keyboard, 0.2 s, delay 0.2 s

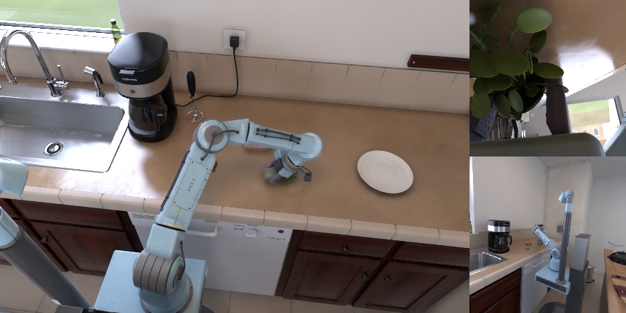R 149 1005 753, -54 84 -6, 11 -1 -99, 47. Base. Camera 1945, 1 76 65, 100 -1 0

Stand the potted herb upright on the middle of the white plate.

> r5 x9
